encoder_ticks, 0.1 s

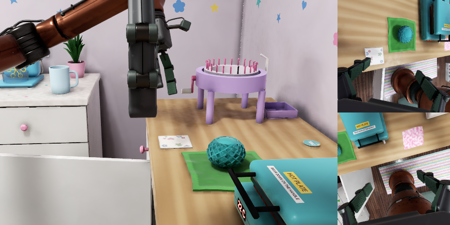R joints 134 45 -81 85 -57 98 -109, 510 26 1041, 0 0 -100, 0 -100 0, 138. L joints 35 91 7 93 114 -101 2, 583 522 920, 15 -40 -91, -34 -88 33, 138. Torso joints 181. Camera 504 -363 1145, 9 95 -30, 100 -9 1
3571,2563,1127,3019,1397,3165,809,138,2445,3084,2131,3101,3346,898,2074,138,181

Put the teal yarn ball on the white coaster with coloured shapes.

3571,2562,1127,3018,1398,3166,808,138,2571,3045,2013,3086,3333,911,2034,138,181
